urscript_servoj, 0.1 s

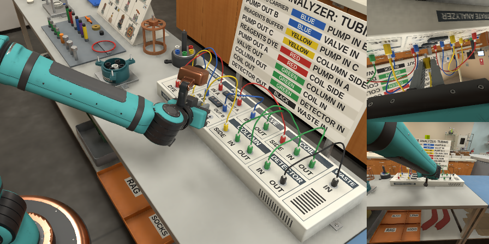R joints 37 -3 122 84 52 -110, 669 -243 124, 87 32 -38, -34 94 0, 14. Camera 105 -848 769, 48 59 -65, 78 -63 0
servoj([0.6501, -0.0491, 2.1251, 1.4627, 0.9046, -1.9224])
rq_move(224)

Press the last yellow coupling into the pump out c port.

servoj([0.6173, -0.0032, 2.1115, 1.5318, 0.8809, -1.9832])
rq_move(255)
